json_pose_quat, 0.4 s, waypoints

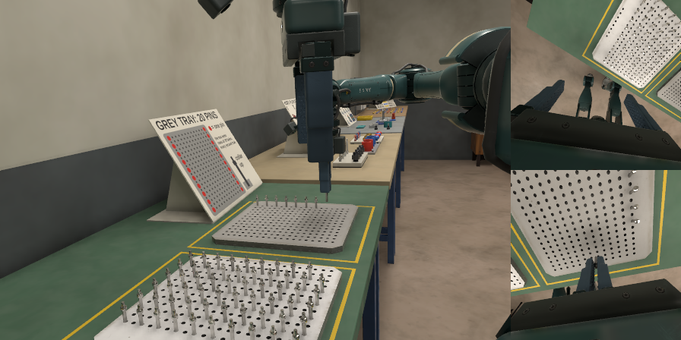R 322 -376 94, 0 0 -100, -33 -95 -1, 7. L 397 126 268, 0 0 -100, 0 -100 0, 110. Base. Camera 436 520 319, 5 -98 -19, -100 -4 -7
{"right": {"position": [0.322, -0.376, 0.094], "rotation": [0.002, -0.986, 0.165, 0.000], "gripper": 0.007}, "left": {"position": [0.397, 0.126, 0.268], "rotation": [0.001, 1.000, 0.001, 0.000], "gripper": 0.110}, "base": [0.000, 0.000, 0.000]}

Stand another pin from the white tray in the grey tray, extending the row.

{"right": {"position": [0.312, -0.457, 0.079], "rotation": [0.000, -0.986, 0.166, 0.001], "gripper": 0.000}, "base": [-0.001, 0.000, 0.000]}
